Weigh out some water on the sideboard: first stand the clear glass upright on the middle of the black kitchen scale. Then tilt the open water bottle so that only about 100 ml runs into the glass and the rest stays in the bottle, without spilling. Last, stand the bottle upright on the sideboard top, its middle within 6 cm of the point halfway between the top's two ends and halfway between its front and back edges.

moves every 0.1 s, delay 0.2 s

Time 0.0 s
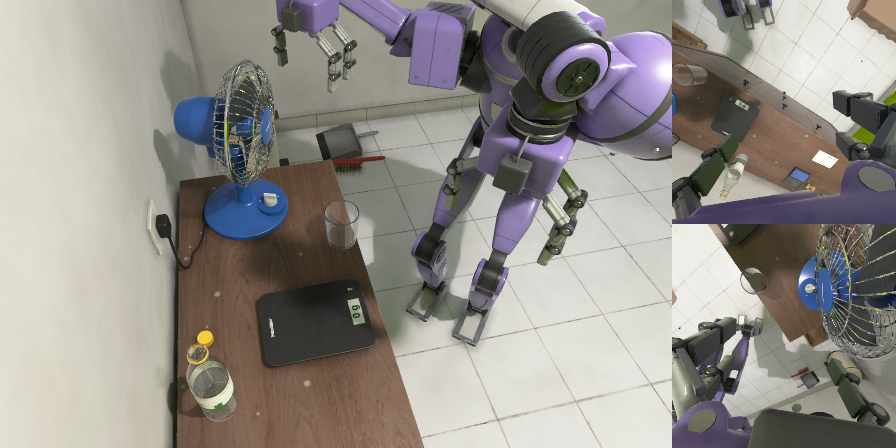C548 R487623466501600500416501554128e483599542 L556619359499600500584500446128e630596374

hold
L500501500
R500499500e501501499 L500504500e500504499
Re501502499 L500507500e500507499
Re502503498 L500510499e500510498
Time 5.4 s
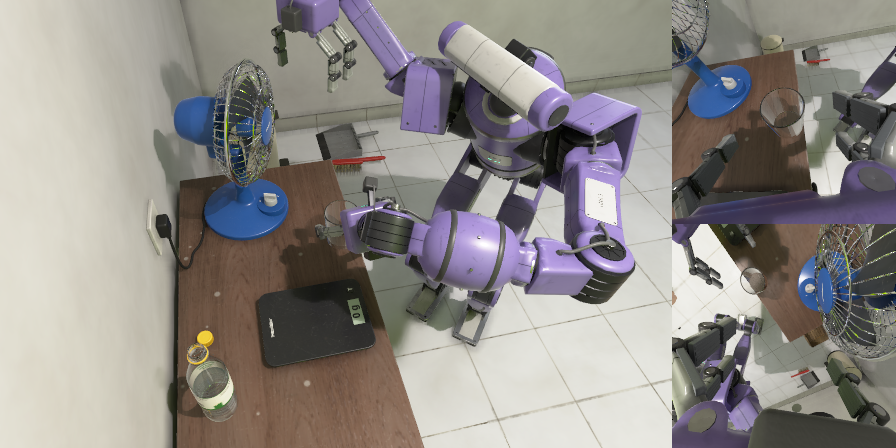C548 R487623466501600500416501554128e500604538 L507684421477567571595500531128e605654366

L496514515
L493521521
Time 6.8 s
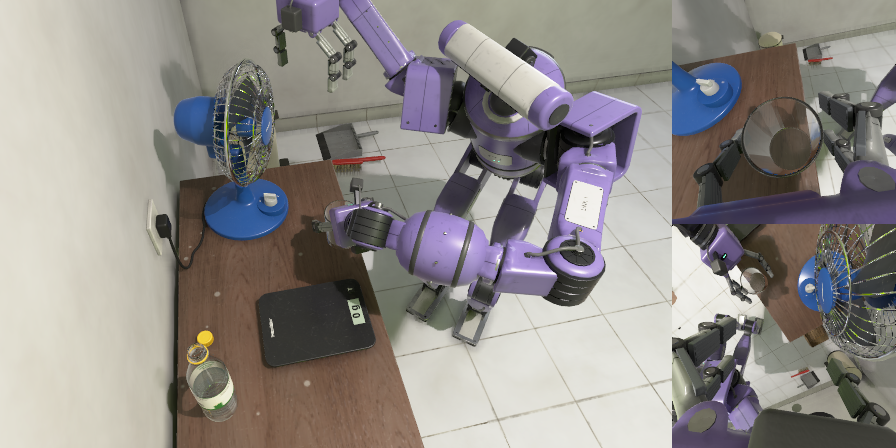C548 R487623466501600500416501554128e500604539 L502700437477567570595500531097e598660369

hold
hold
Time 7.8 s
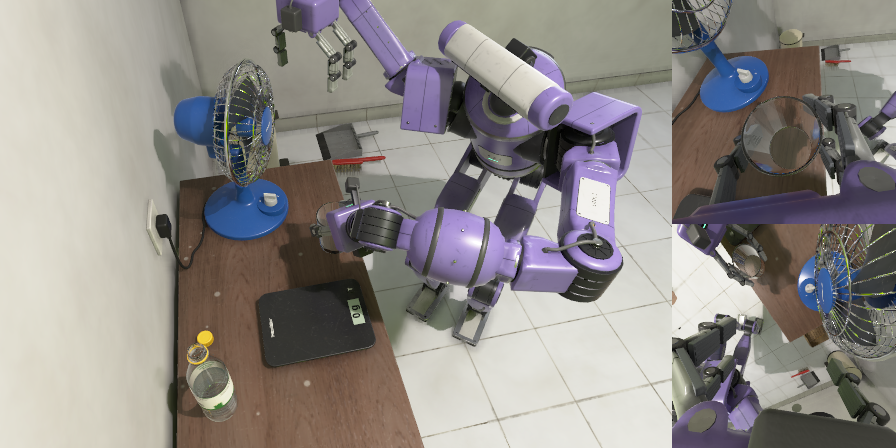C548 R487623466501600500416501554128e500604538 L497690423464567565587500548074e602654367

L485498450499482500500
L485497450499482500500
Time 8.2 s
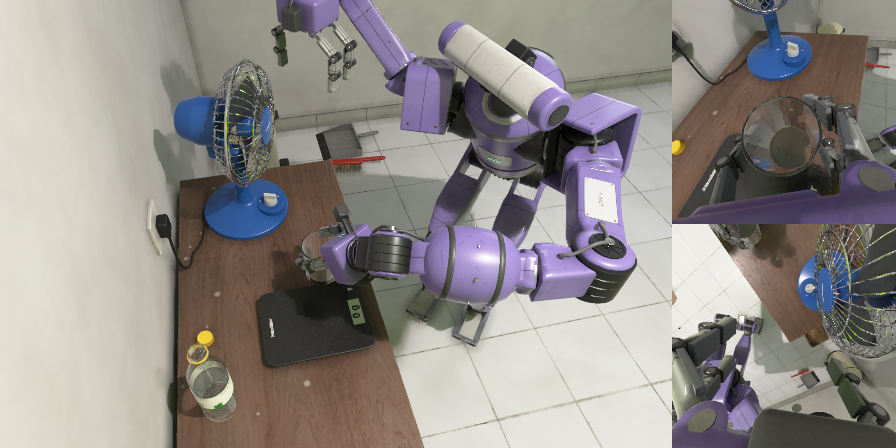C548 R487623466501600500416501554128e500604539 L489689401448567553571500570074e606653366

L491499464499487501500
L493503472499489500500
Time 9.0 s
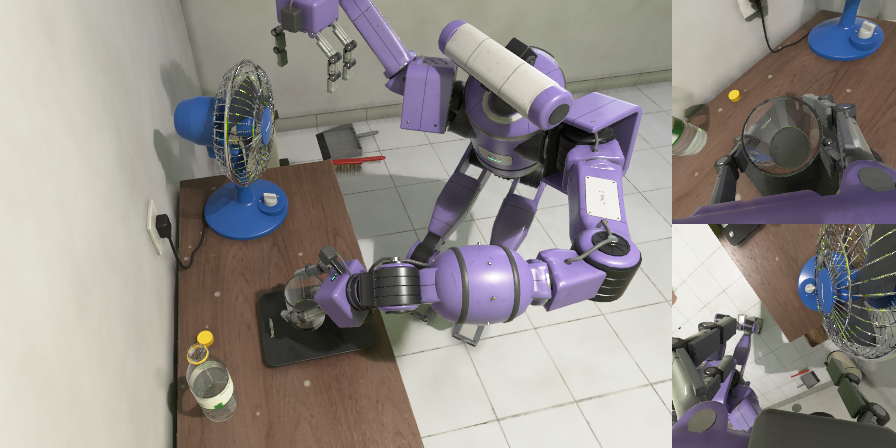C548 R487623466501600500416501554128e500603539 L483691376435567535547500588074e607652366

L500504501
L500509502
L500509502
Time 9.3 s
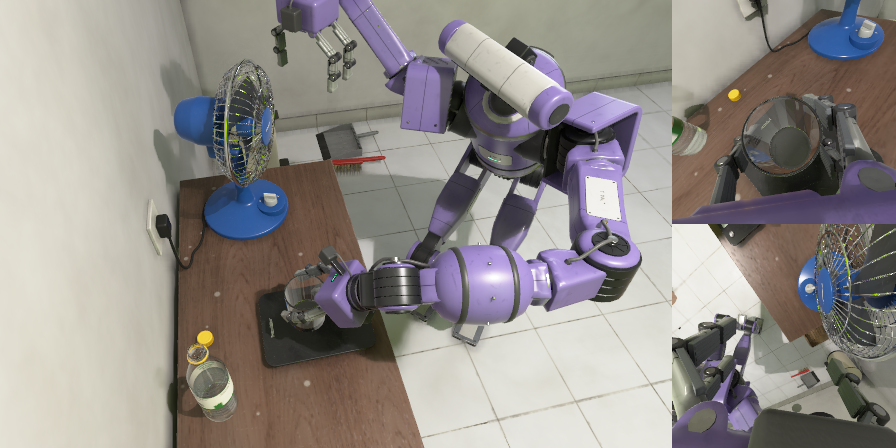C548 R487623466501600500416501554128e500603539 L483692376435567535547500588074e607652366

L500506501500500500522
hold
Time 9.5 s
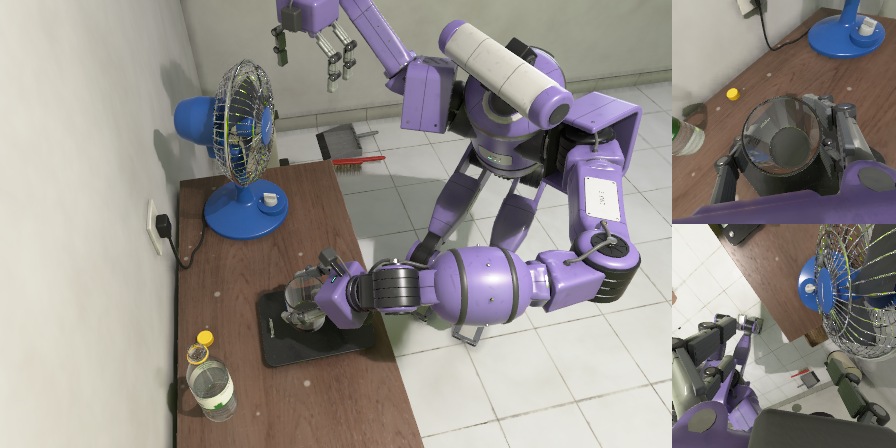C548 R487623466501600500416501554128e500603539 L483694377435567535547500588074e607653366

hold
hold
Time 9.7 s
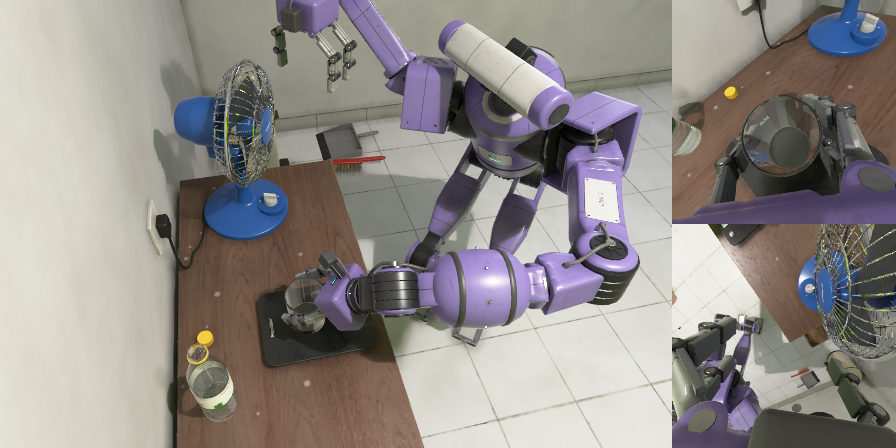C548 R487623466501600500416501554128e500603539 L483695377435567535547500588074e607654365

hold
hold
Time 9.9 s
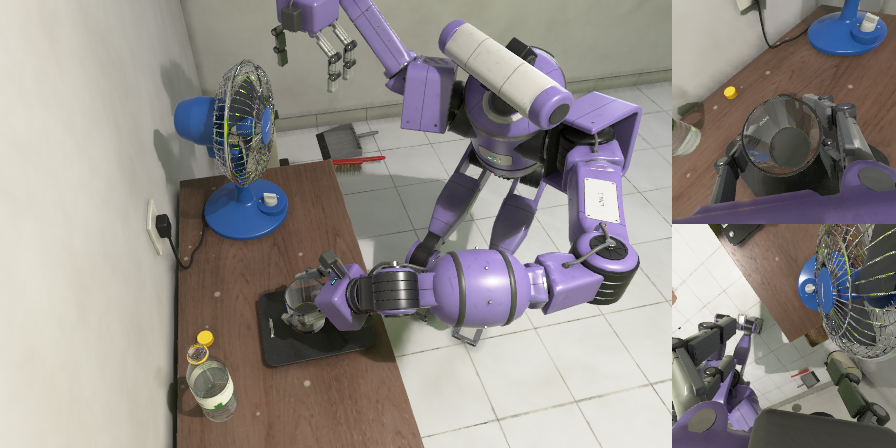C548 R487623466501600500416501554128e500603539 L483695377435567535547500588074e607654365

hold
hold
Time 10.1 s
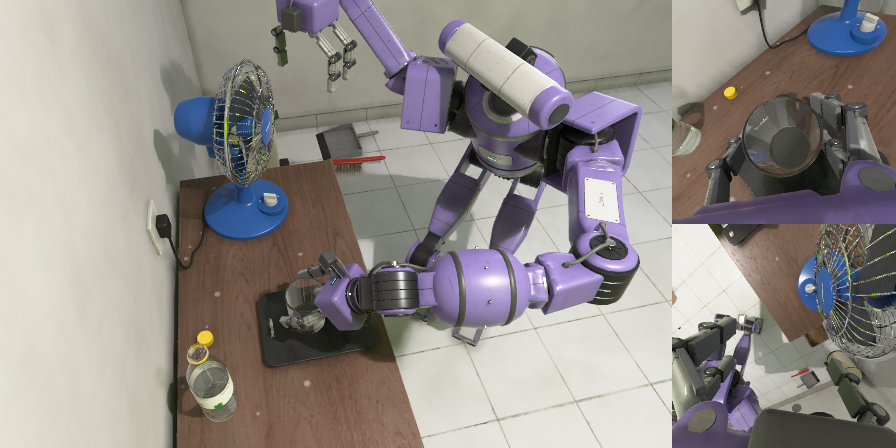C548 R487623466501600500416501554128e500603539 L483695377435567535547500588096e607654366

hold
hold
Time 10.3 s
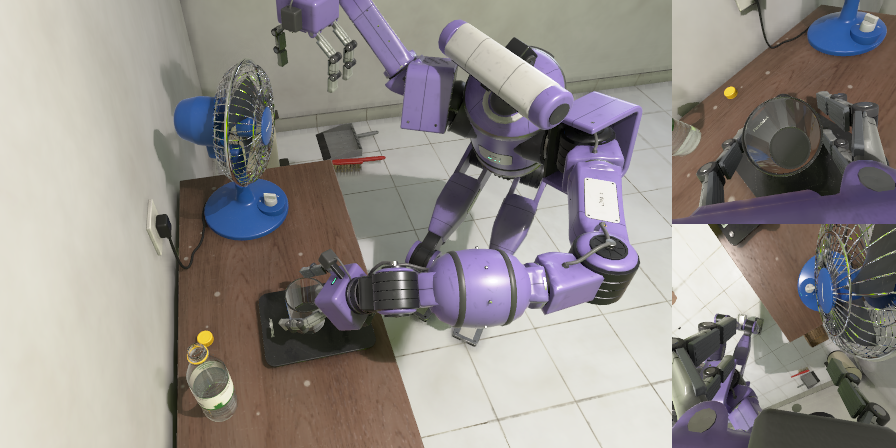C548 R487623466501600500416501554128e500603539 L483695377435567535547500588099e607654365

L508493496500499500511
L516483491500498501500
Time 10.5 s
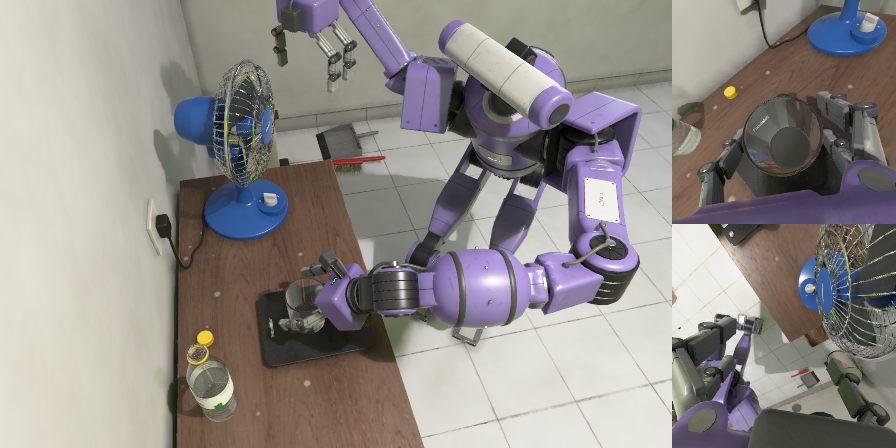C548 R487623466501600500416501554128e500603539 L483695377435567535547500588099e607654365

L522471486500496502500
L523465484501493502500
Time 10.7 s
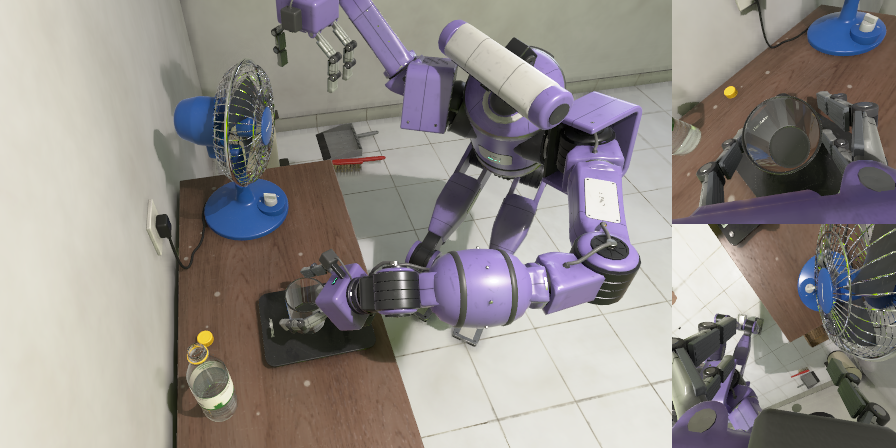C548 R487623466501600500416501554128e500603539 L484694376435567535546499589099e609653365

L508465480502488504500e521480499
L489470476503485506500
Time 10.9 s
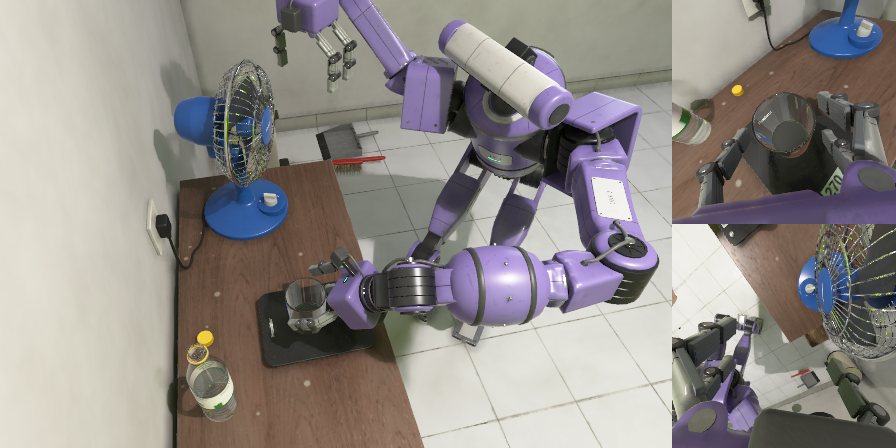C548 R487623466501600500416501554128e500603539 L489688373433566532544500590104e614650364

L473478474502483507500
R499501500 L466486472502482507500
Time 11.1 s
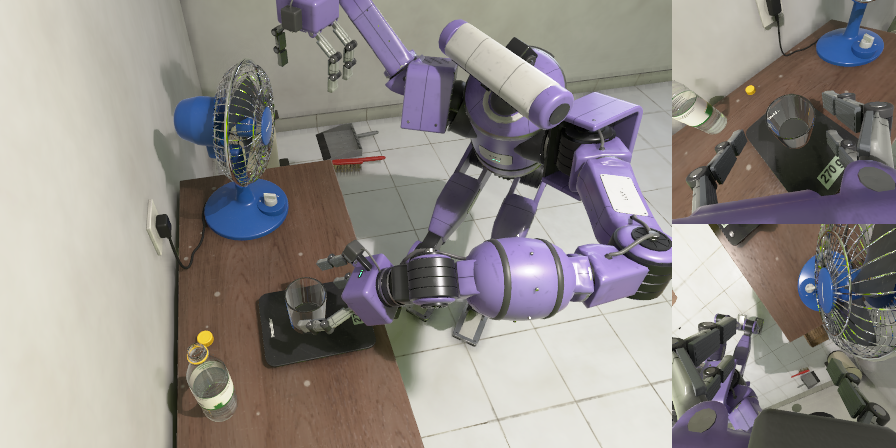C548 R488623466501600500416501554128e500603539 L491680369428564527535500594110e620646363

L464493470501482507500
L466501467500483508500
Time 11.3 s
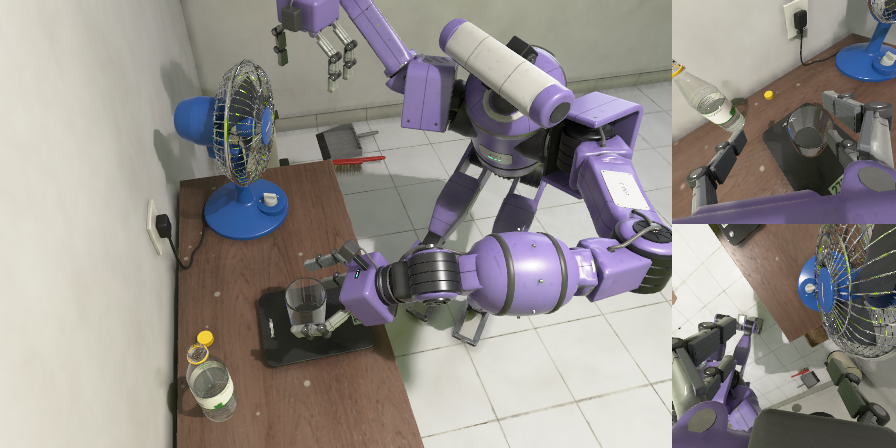C548 R487623466501600500416501554128e500603539 L484674361421558516520500598110e616643365

L471510466500484508500e479500506
L476517467499485508500
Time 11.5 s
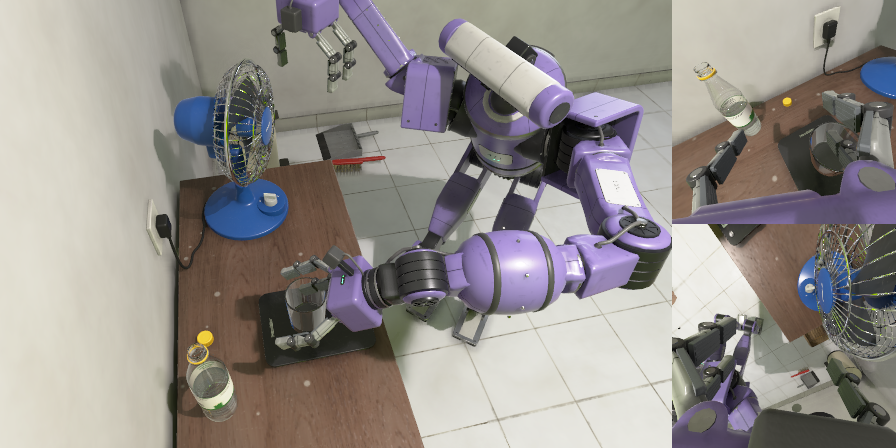C548 R487623466501600500416501554128e500603539 L478673356417555509510499599110e613642366

L480517470499487507500
L483511475499489507500
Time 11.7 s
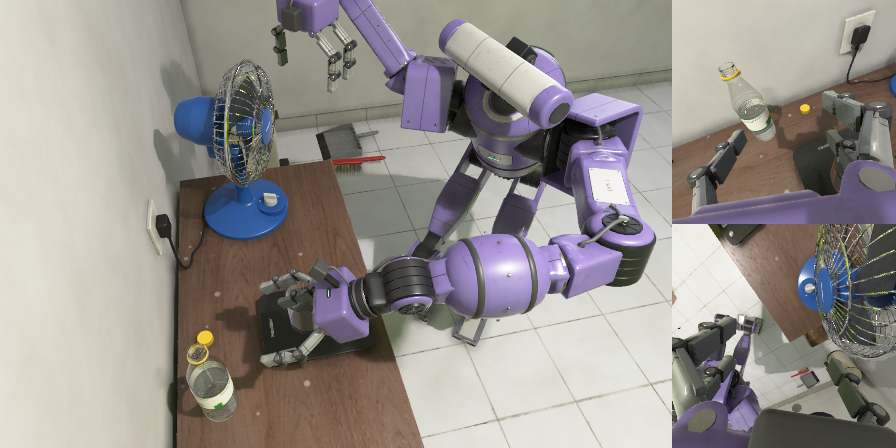C548 R487623466501600500416501554128e500605538 L470676347413549497496499600110e606643367

L487510482498492505500
L489506488498495504500
